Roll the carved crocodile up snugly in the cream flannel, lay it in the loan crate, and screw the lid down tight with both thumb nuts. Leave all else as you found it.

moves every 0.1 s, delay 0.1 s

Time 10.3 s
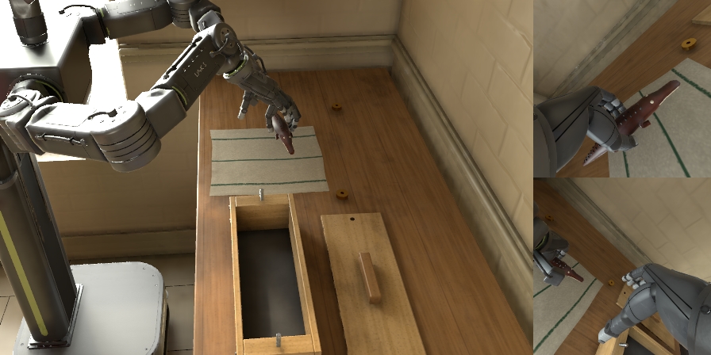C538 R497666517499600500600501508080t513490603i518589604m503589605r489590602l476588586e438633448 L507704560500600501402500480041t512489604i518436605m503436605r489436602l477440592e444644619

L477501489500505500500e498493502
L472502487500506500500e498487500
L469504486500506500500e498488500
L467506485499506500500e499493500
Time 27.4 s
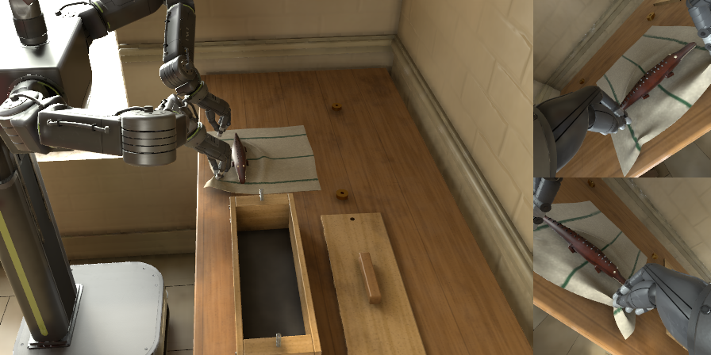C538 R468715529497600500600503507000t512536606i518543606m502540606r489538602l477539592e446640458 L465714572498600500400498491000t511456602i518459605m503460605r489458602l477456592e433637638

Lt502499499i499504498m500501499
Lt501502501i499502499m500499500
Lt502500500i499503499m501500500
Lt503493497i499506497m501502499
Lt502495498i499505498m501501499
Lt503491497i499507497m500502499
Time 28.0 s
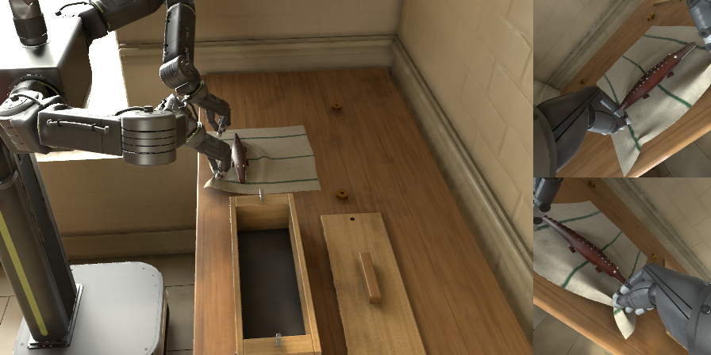C538 R468715529497600500600503507000t512536606i518543606m502540606r489538602l477539592e446640458 L465714572498600500400498491000t512456602i518459605m503460605r489458602l477456592e433637638

Lt503487494i499510496m500504498
Lt503491496i499508497m500503499
Lt501508502i499499500m500499500
Lt501508503
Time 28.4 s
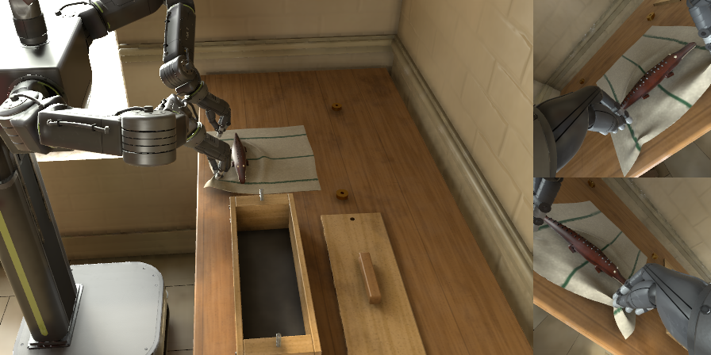C538 R468715529497600500600503507000t512536606i518543606m502540606r489538602l477539592e446640458 L465714572498600500400498491000t512455602i519460605m503460605r489458602l477456592e433637638

hold
Lt502501500i499502499m501500500
Lt501505502i499500500m501499501
Lt501504502i499501500
Lt502498499i499504498m500501499
Lt501501500i499502499m500500499
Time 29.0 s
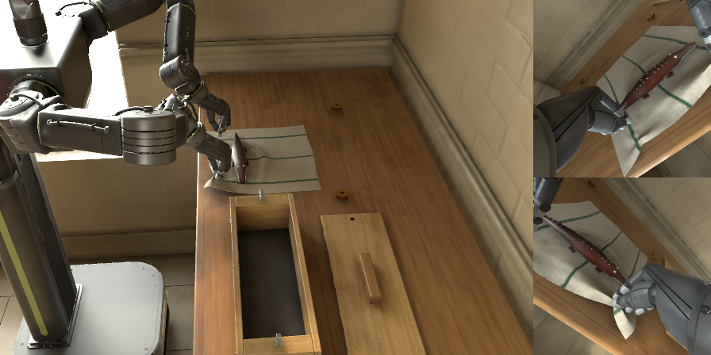C538 R468715529497600500600503507000t512536606i518543606m502540606r489538602l477539592e446640458 L465714572498600500400498491000t512456602i518458605m503459605r489458602l477456592e433637638

Lt502496498i499506498m500502499
Lt503488494i498510496m501504498
Lt503487494
Lt502496498i499506497m501502499
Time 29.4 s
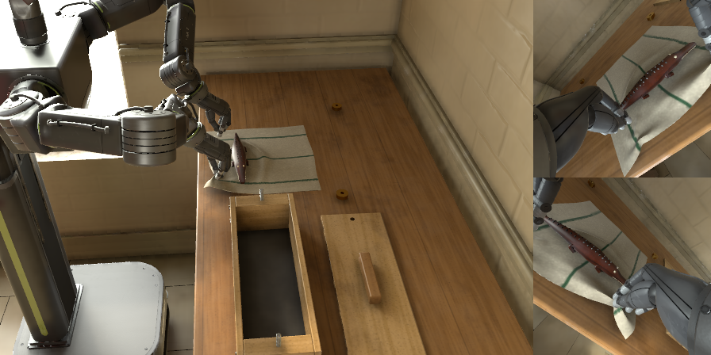C538 R468715529497600500600503507000t512536606i518543606m502540606r489538602l477539592e446640458 L465714572498600500400498491000t511456602i516459605m503459605r489458602l477456592e433637638

Lt503495498
Lt503493497i500507497m501503499
Lt503487494i499510496m501505498
hold
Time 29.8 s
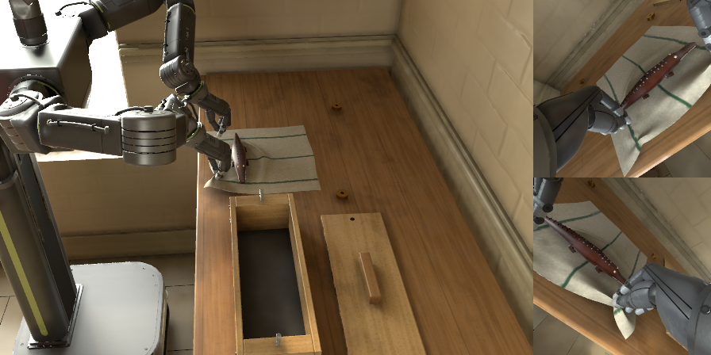C538 R468715529497600500600503507000t512536606i518543606m502540606r489538602l477539592e446640458 L465714572498600500400498491000t511456602i517459605m504459605r489458602l477456592e433637638

Lt503492497i500508497m500503498
Lt502496498i500506497
Lt502499499i500505498m500501499
Lt502497498i499505498m501502499
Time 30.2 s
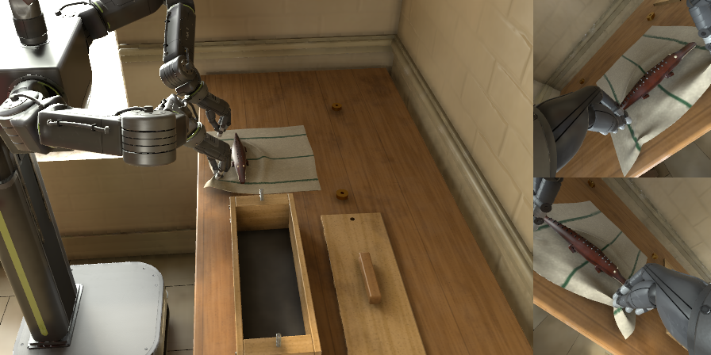C538 R468715529497600500600503507000t512536606i518543606m502540606r489538602l477539592e446640458 L465714572498600500400498491000t512456602i518459605m503459605r489458602l477456592e433637638

Lt503490495i499509496m501504498
Lt503486493i498511495m501505497
Lt503485492
Lt503487494
Lt503488494m500505498
Lt502490495i497509496
Lt502492496i498508497m500504498
Lt502496498i498506498m501503499
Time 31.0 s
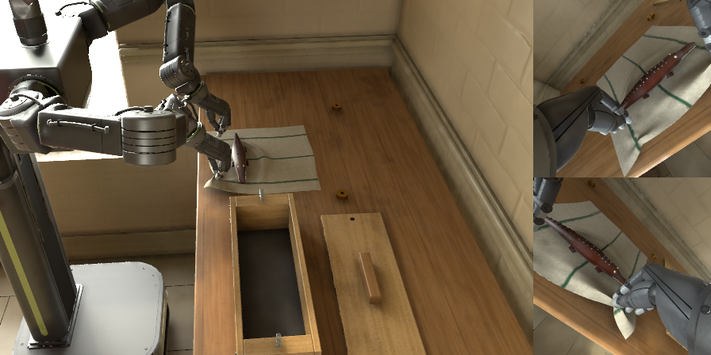C538 R468715529497600500600503507000t512536606i518543606m502540606r489538602l477539592e446640458 L465714572498600500400498491000t511454601i518459605m503459605r489458602l477456592e433637638

Lt502498499i499506498m501502499
Lt501508503i499500500m500499500
Lt502501501i499503499m500501500
Lt502499500i499504498m501501499
Lt502501501i499503499
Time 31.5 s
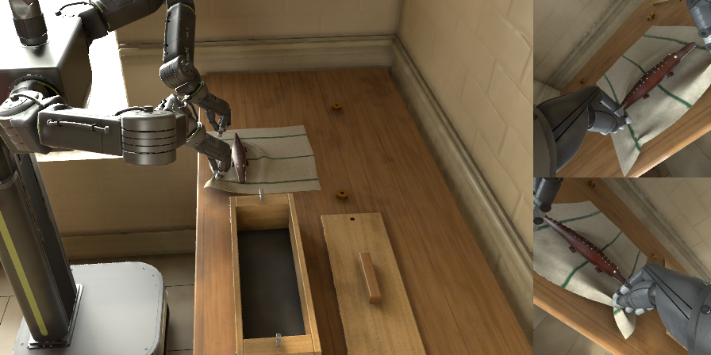C538 R468715529497600500600503507000t512536606i518543606m502540606r489538602l477539592e446640458 L465714572498600500400498491000t511455602i518458605m503459605r489458602l477456592e433637638

Lt502499499i499505498
Lt502493496i499508496m500504498
Lt502494497i499508497m500503498
Lt503489495i498510496m501505498
Lt503489495
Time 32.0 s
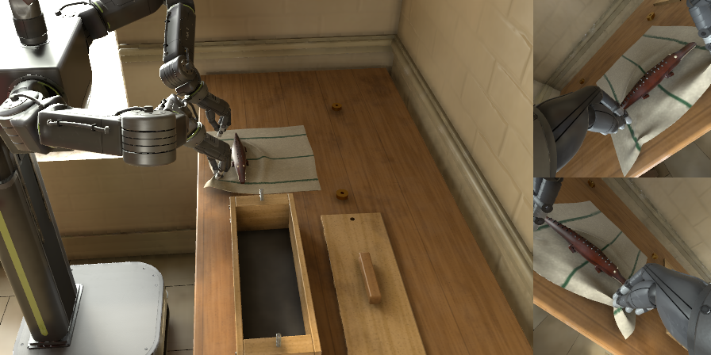C538 R468715529497600500600503507000t512536606i518543606m502540606r489538602l477539592e446640458 L465714572498600500400498491000t511455601i518458605m503459605r489458602l477456592e433637638

Lt502497499i499506498m501502499
Lt502500500i501505498m500502499
hold
Lt502499500
Lt502493497i499507497m501503498
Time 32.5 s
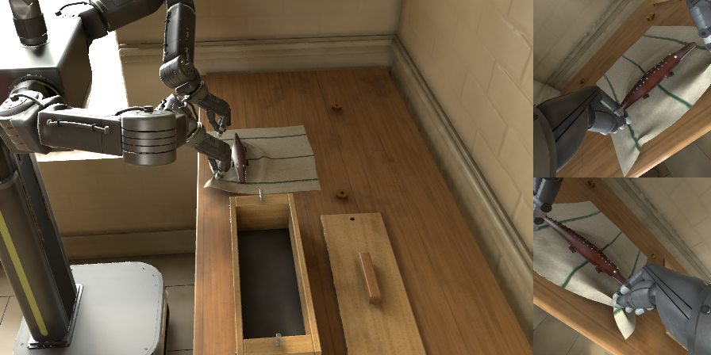C538 R468715529497600500600503507000t512536606i518543606m502540606r489538602l477539592e446640458 L465714572498600500400498491000t512454602i519459605m503459605r489458602l477456592e433637638

hold
Lt502495497
Lt502493497i498508497
Lt502492496m500504498
Lt502491495i498509496
Lt501508503i499500500m500500501
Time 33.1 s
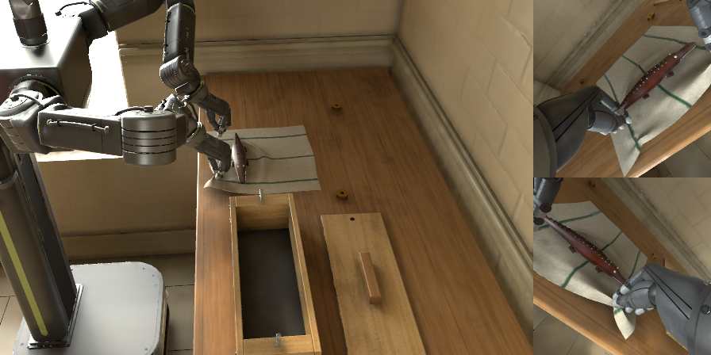C538 R468715529497600500600503507000t512536606i518543606m502540606r489538602l477539592e446640458 L465714572498600500400498491000t512456602i519459605m503459605r489458602l477456592e433637638

Lt501508503m501499500
Lt501506503i498500500m501500500
Lt501507503i499500500m500499500
Lt501503501i499503499m500501500
Lt501500500i499504498m500501499
Lt501501500
Lt502498499i499505498m501502499
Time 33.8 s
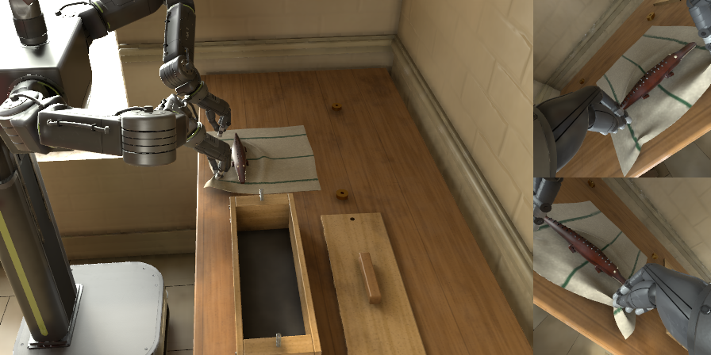C538 R468715529497600500600503507000t512536606i518543606m502540606r489538602l477539592e446640458 L465714572498600500400498491000t512456602i518458605m503459605r489458602l477456592e433637638

Lt503491496i498509497m501504498
Lt503490495i498510496m501505498
Lt502493497i498508497m501504498
Lt502497499i499506498m500503499
